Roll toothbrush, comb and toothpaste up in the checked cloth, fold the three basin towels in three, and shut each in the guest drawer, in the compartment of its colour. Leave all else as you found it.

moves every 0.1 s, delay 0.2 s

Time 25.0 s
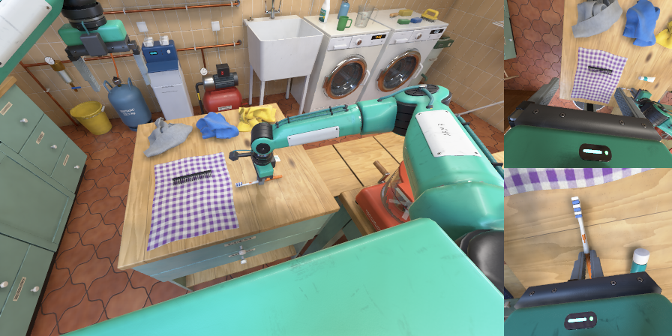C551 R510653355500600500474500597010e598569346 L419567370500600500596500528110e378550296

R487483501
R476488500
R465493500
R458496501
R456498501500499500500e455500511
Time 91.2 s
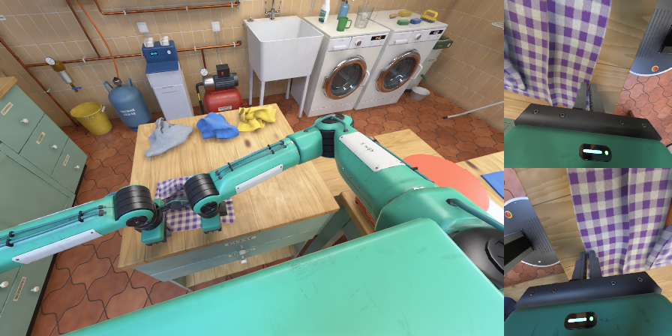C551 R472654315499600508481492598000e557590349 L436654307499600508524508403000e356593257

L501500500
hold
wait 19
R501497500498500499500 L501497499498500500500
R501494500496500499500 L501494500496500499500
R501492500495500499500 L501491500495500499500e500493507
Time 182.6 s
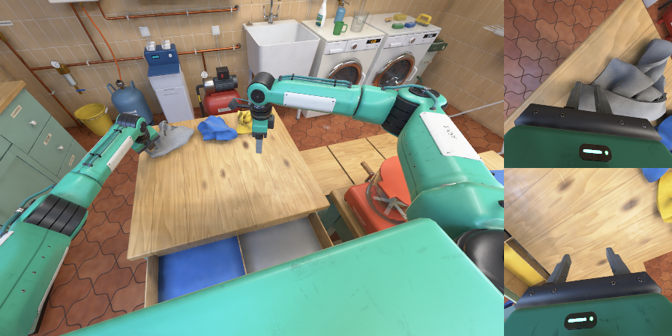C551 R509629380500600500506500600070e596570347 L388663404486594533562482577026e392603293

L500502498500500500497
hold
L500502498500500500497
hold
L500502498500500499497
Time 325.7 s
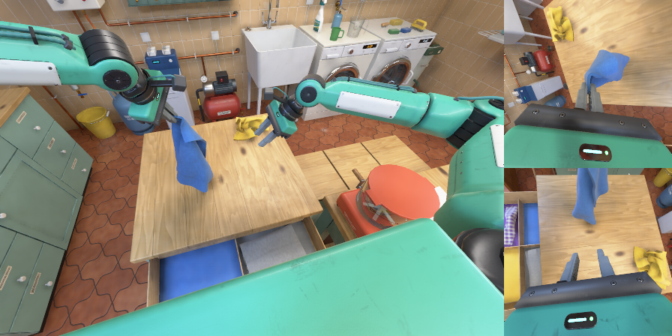C551 R507613370440580500473479594036e624569330 L447586362510588546482547413005e376510277

R499479499e498481502 L499480499e500482502
R500480499e498481501 L499480499e500481502
R500478499e498480501 L499478498e500480502
R500477498e498479501 L500477498e500479501
R499479498e498480502 L500479498e501481502
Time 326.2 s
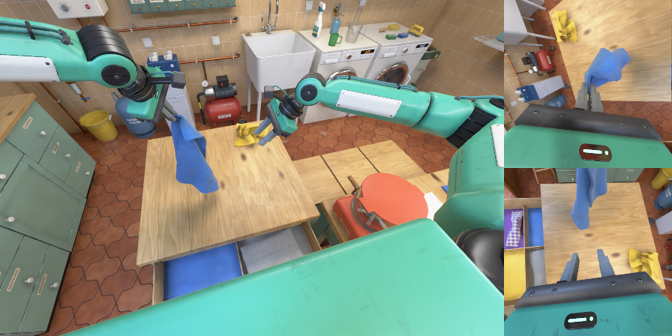C551 R507612370440580500473479594036e624569330 L447585363510589545482546413005e376510277

R499486498e498483502 L500486498e501484504
Re498491501 L499494499e500492504
R500499499
R500499499
hold
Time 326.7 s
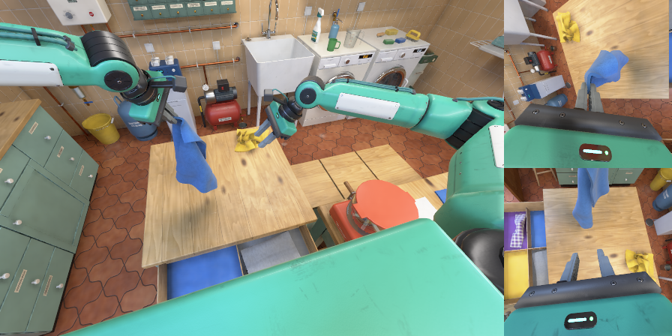C551 R507615370440580500473479594036e624568330 L447587363510589545482546413005e376510278

hold
hold
hold
hold
B498501500
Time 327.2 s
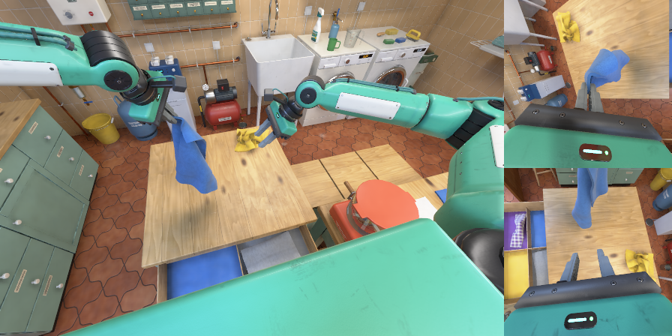C551 R507614370440580500473479594036e624568330 L447587363510589545482546413005e376509278

B490503500
B478507500
B466511500
B456514500
B448516500
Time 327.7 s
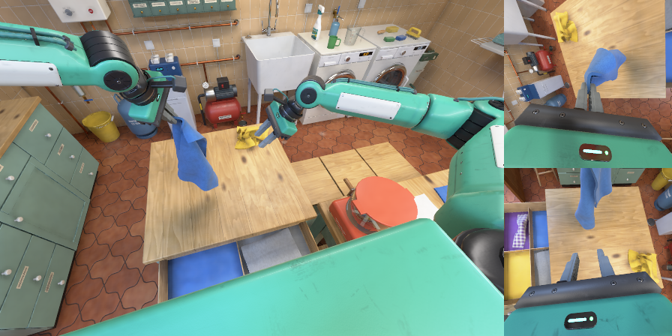C552 R507615368440580500473480594036e625568329 L447588361509589544482545413005e376509277

B443519500
L500500500 B440520500
B439519500
B442518500
B447517500
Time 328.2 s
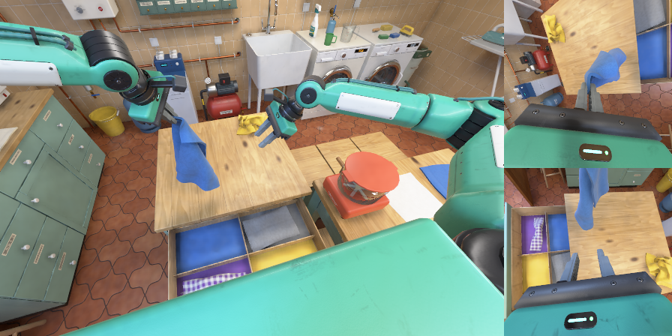C551 R507614370440580500473479594036e625568333 L447587362510589545482546413005e376509281

B454515500
B463512500
B474508500
B487504500
hold
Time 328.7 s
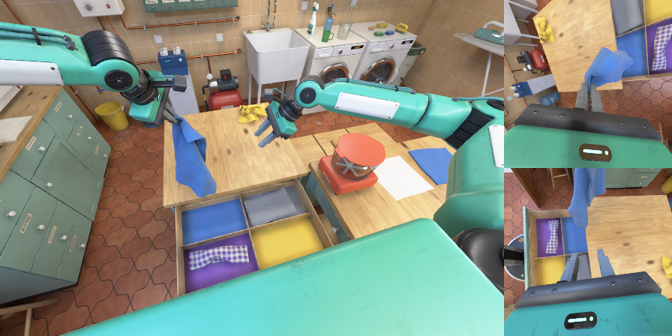C551 R507614371441580501473479594036e624568334 L447587363510589545482546413005e376510281

hold
hold
hold
hold
hold
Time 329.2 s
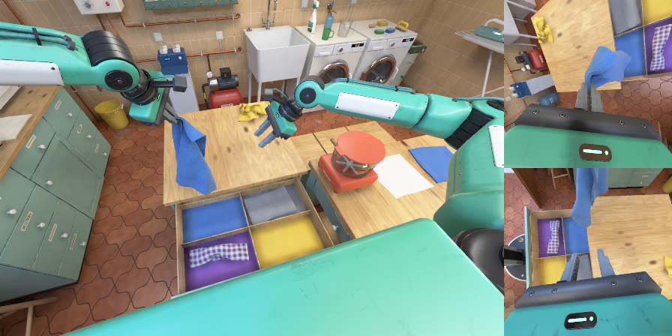C551 R507615370440580500473480594036e624568329 L447587362510589545482546413005e376510277

hold
hold
hold
hold
hold
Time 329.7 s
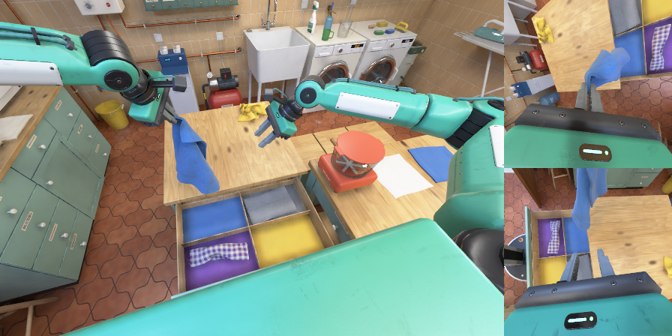C551 R507614370440580500473479594036e624568330 L447587363510589545482546413005e376509277

hold
hold
hold
hold
hold
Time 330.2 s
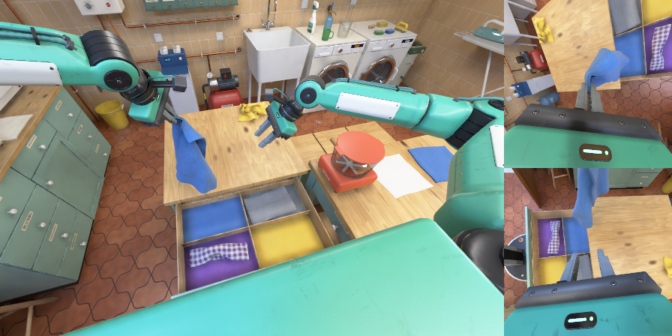C551 R507614370440580500473479594036e624568330 L447587363509589545482546413005e376509278

hold
hold
hold
hold
hold
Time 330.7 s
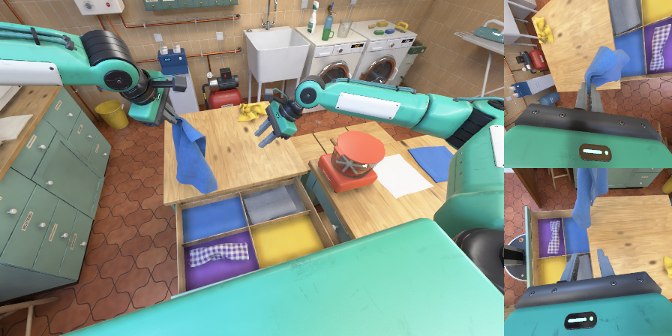C551 R507614370440580500473479594036e624568330 L447587363510589545482546413005e376509277

hold
hold
hold
hold
hold
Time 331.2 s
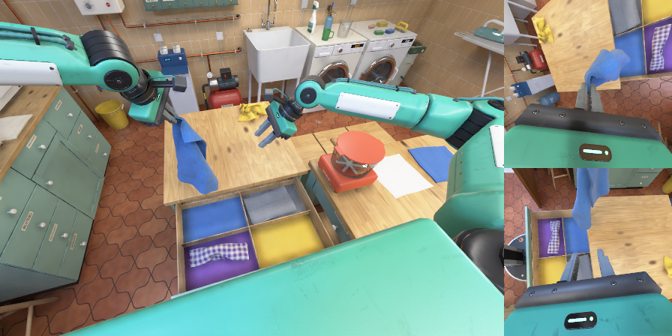C551 R507614370440580500473479594036e624568330 L447587363510589545482546413005e376509277

hold
hold
hold
hold
hold
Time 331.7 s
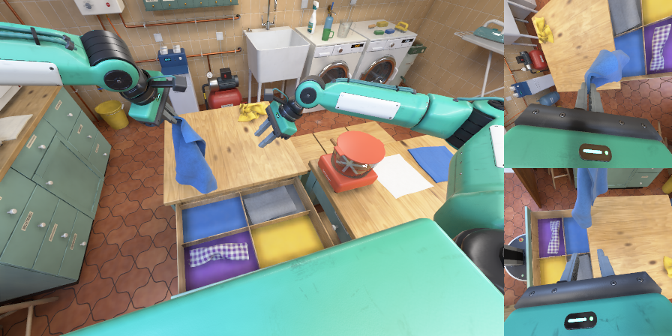C551 R507614370440580500473479594036e624568330 L447587363510589545482546413005e376509277

hold
hold
hold
hold
hold
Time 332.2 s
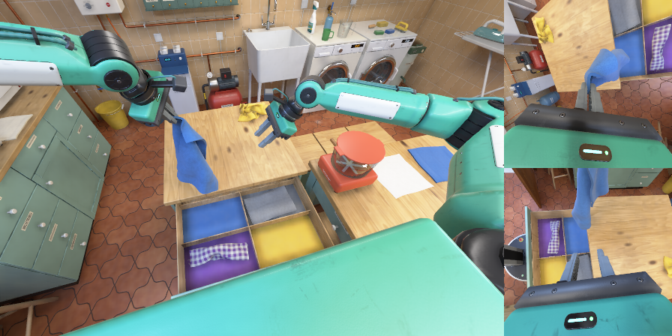C551 R507614370440580500473479594036e624568330 L447587363510589545482546413005e376509277

hold
hold
hold
hold
hold
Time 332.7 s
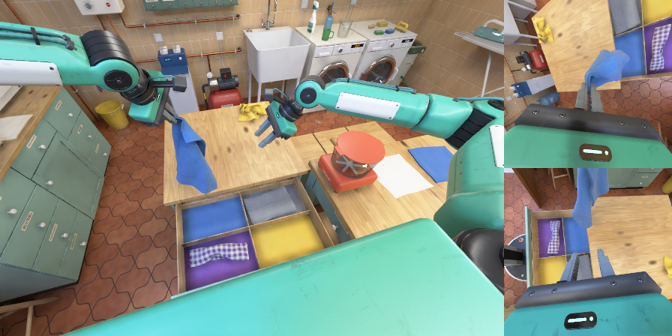C551 R507614370440580500473479594036e624568330 L447587363510589545482546413005e376509277

hold
hold
hold
hold
hold
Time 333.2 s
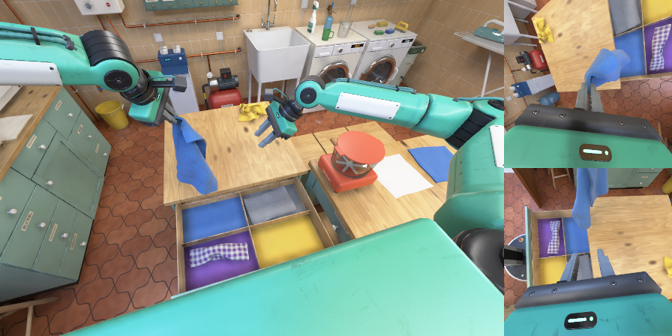C551 R507614370440580500473479594036e624568330 L447587363510589545482546413005e376509277

hold
hold
hold
hold
hold
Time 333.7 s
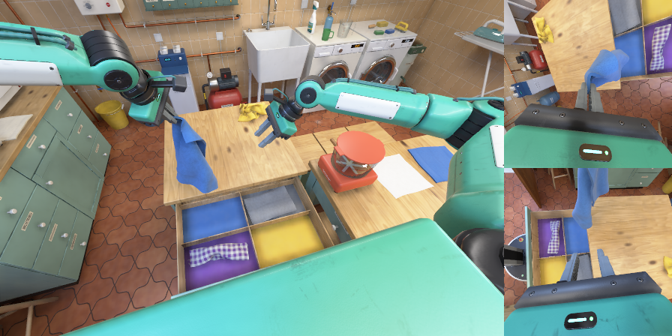C551 R507614370440580500473479594036e624568330 L447587363510589545482546413005e376509277

hold
hold
hold
hold
hold
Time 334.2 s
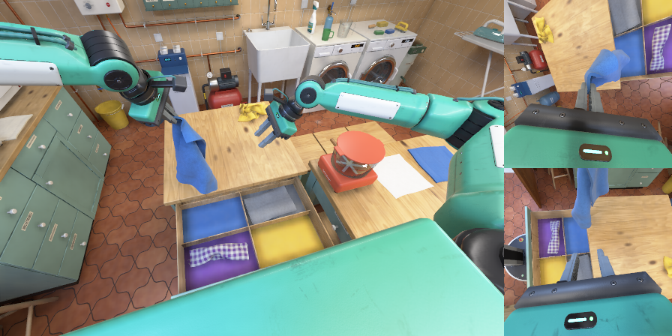C551 R507614370440580500473479594036e624568330 L447587363510589545482546413005e376509277

hold
hold
hold
hold
hold
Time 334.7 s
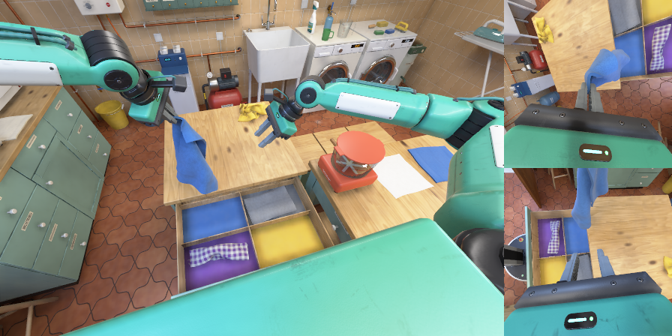C551 R507614370440580500473479594036e624568330 L447587363510589545482546413005e376509277

hold
hold
hold
hold
hold
hold
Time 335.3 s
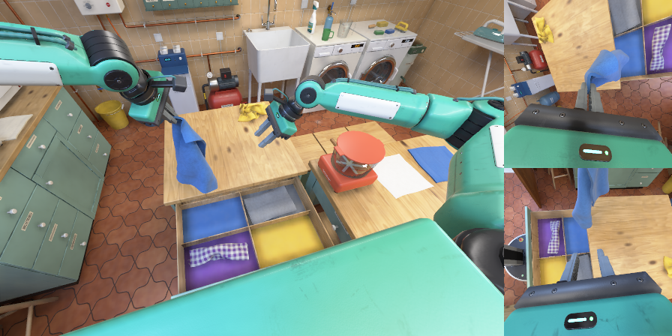C551 R507614370440580500473479594036e624568330 L447587363510589545482546413005e376509277

hold
hold
hold
hold
hold
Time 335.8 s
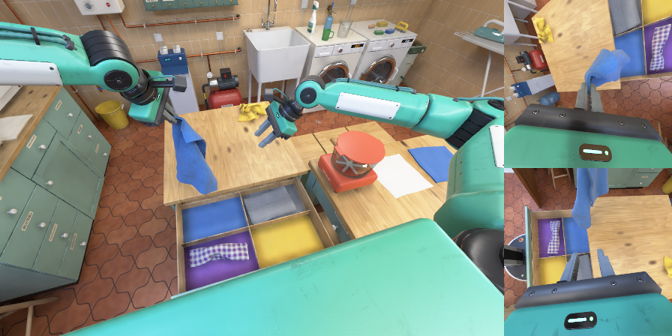C551 R507614370440580500473479594036e624568330 L447587363510589545482546413005e376509277

R499499498500501501504
R493503498500504504500
R488507497499507508500
R483510497498509512500
R482512498497511514500
R483512497497511514500
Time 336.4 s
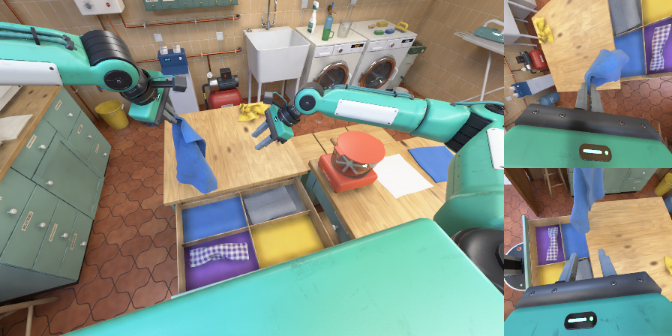C551 R504616369434575504481479596040e625570329 L447587363510589545482546413005e376509277

R485511496496511515500
R486509495496510515500
R487507494496510515500
R488506493495509516500
R490506492494508516500
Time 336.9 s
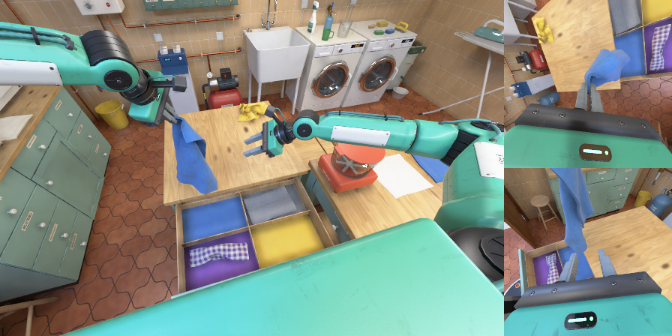C551 R495623368418556514506484599040e626578327 L447587363510589545482546413005e376509277

R492503491494508516500e501514494
R493502489494507516500
R495501488494506516500
R496500488494506516500
R496497487494506517500
